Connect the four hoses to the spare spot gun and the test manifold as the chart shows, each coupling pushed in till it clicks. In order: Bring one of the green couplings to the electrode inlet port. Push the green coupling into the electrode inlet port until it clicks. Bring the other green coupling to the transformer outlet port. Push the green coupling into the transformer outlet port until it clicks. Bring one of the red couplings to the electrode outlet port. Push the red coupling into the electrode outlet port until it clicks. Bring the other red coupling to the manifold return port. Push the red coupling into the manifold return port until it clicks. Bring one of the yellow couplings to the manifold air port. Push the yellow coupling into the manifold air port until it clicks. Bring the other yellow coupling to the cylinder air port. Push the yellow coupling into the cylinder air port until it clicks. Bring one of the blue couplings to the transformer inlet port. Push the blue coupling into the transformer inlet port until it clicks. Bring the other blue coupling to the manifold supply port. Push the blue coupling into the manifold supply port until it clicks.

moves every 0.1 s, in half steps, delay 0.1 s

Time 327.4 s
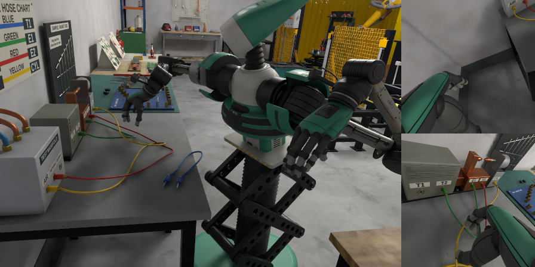C522 R438599519486597481424501565048t515514625i523578626m506577625r490540566l479539559e463557598 L560570393500600500585500552096t515512623i521394624m504394625r487393622l472396602e640578425

R549512417507480496500t500504500i500495500m500496500e443492406
R548512415509480495500t500505500e450474398
R549512417510478496500t500505500i500496500m500496500e459472397
R549514419509478495500m500499500e471470398
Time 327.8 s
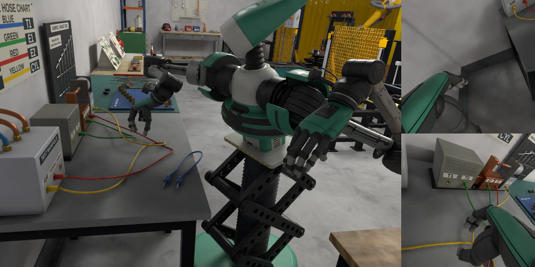C522 R448602501491599487415499552038t515520625i523573626m506572625r490540566l479539559e450555578 L559570393500600500585500552096t515512623i521394624m504394625r487393622l472396602e640578425

R550516424507478496500t501510498i500494499m500495499r500501498l500500499e481456400
R550516427507478496500t500502500i500498500m500498500r500501500l500500501e492446400
R547514426507478496500t500501500i500499500m500499500l500500501e505438400
R545514428509480498500t500508498i500495499m500496499r500500499l500500499e515436399
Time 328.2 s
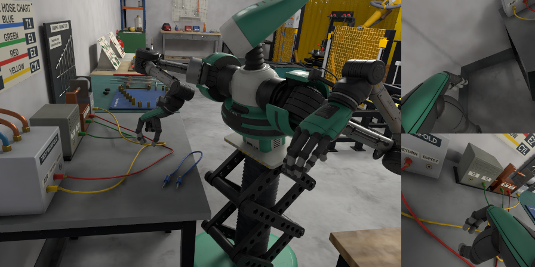C522 R459605485495600492407498537028t515526624i523568625m506569625r490541565l479539559e446546555 L559570393500600500585500552096t515512623i521394624m504394625r487393622l472396602e639578425

R548520431509482498500t500502500i500498500m500499500r500499500l501500500e525440398
R547526432507484496500t501509498i500495499m500495499r500500499l500500499e530458404
R543534437504486496500t500497501i500502501m500500501r500500501l500500501
R540536443503486497500
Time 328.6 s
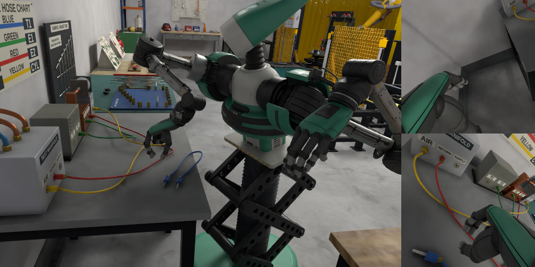C522 R469610470497600498403497525017t516532623i523564625m506565624r490540565l479539559e451534533 L560570393500600500585500552096t515512623i521394624m504394625r487393622l472396602e640578425

R534536454503488497500
R525526462503492497500e516514454
R516516475501496499500
R506506489
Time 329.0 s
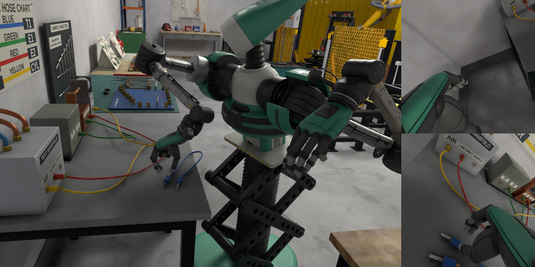C522 R476617460499600501402499518024t515528624i523567626m506566625r490540566l479539560e455538519 L560571393500600500585500552096t515512623i521394624m504394625r487393622l472396602e640578426

hold
hold
hold
R500502503499498501500
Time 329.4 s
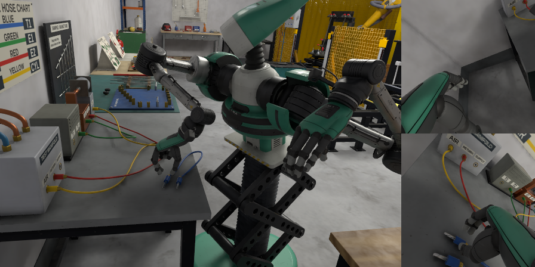C522 R477618460499600501402498518024t515528624i523567626m506566625r490540566l479539560e455538517 L560570393500600500585500552096t515512623i521394624m504394625r487393622l472396602e640578426

R501506504496496501500
R501508504
R500508503497498500500
R500510500
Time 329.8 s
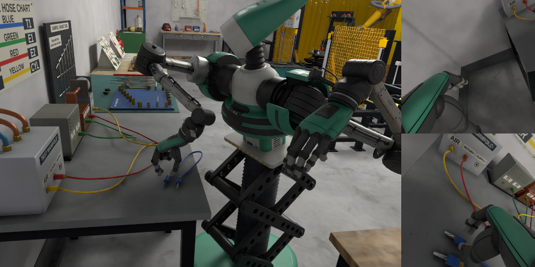C522 R477619460498600499401498516024t515528624i523567626m506566625r490540566l479539560e455539518 L560570393500600500585500552096t515512623i521394624m504394625r487393622l472396602e640578426

R500512500
R500512500
R500512500
R500510500
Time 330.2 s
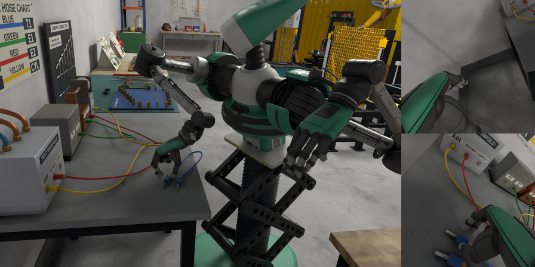C522 R477622460498600498401498515024t515528624i523567626m506566625r490540566l479539560e455540518 L560570393500600500585500552096t515512623i521394624m504394625r487393622l472396602e640578426

R500508500
R499508501
R499506501
R500504500
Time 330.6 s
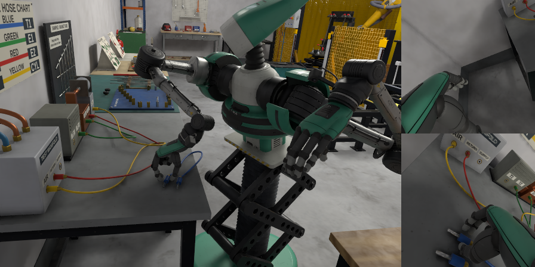C522 R477624460498600498401499515024t515528624i523567626m506566625r490540566l479539560e455541517 L560570393500600500585500552096t515512623i521394624m504394625r487393622l472396602e640578426

R501504501
R501504501
R500504500
R500504500
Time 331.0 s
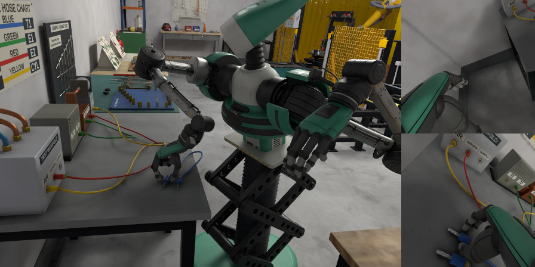C522 R477625460498600498401499515024t515528624i523567626m506566625r490540566l479539560e455542517 L560570393500600500585500552096t515512623i521394624m504394625r487393622l472396602e640578426

R501504501
R501504501
R500506500
R500500500t499498501
Rm501501500
hold
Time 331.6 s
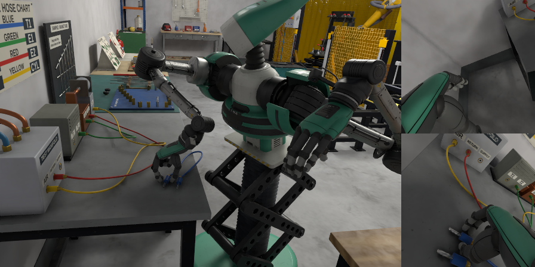C522 R477625460498600498401499515024t515528624i523567626m506566625r490540566l479539560e455542517 L560570393500600500585500552096t515512623i521394624m504394625r487393622l472396602e640578426

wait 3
Rt500498500
R500504503t500503500i500496500m499497500
Rt500505500i500494500m499495500
Ri500493500m500495500
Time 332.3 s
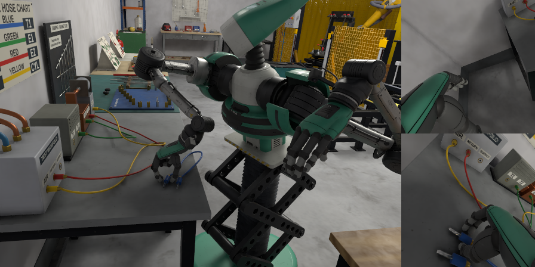C522 R477625460498600498401499515024t515527625i523566626m507567625r490540566l479539560e455542517 L560570393500600500585500552096t515512623i521394624m504394625r487393622l472396602e640578426

Rt499506500i500493500m500495500
Rt499507499i500493499m500495500
Rt499508499m500495500
Rt500503499i500499499m500495500
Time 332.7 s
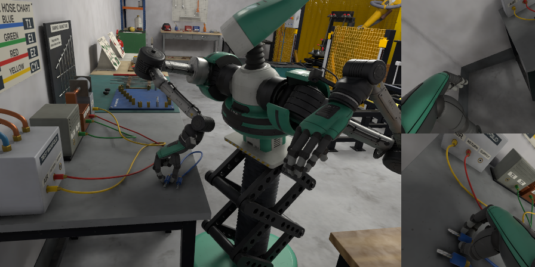C522 R477625460499600498401499515014t515530625i524558626m506560625r490540566l479539560e454542517 L560570393500600500585500552096t515512623i521394624m504394625r487393622l472396602e640578426

Rt500508498i499496499m500498499
Rt501517495i498492498m500495497r500500498l500500498
Rt502526491i498488496m499492495r500500497l501500497
Rt502527490i498487495m499490495r500500497
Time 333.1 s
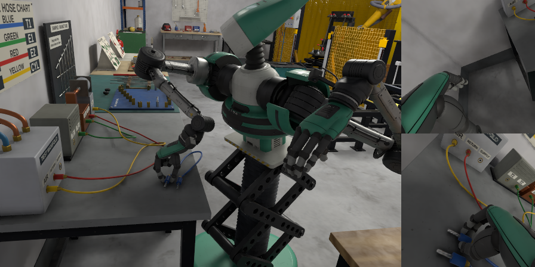C522 R477625460499600498401499515012t516531625i524557626m506558625r490540566l479539559e454542517 L560570393500600500585500552096t515512623i521394624m504394625r487393622l472396602e640578426

Rr500500497l501501497
Rr500500497
Rt503529488i497485494m499488494r500500497l500500498
R499498501t503533486i496483493m499487493r500500497l500500498
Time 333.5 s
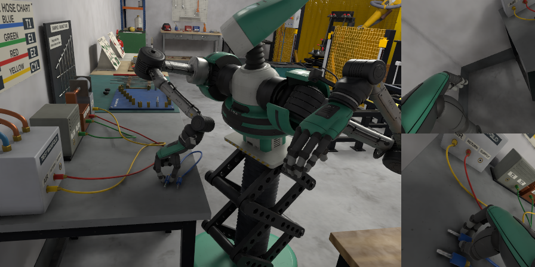C522 R477625460499600498401499515010t515532625i524557626m506558625r490540561l479540555e454542517 L560570393500600500585500552096t515512623i521394624m504394625r487393622l472396602e640578426

R499492501m500486493l500500498
R499486499t504533486m500486493r500501497l500501498
R500482500l500501498
R500478500
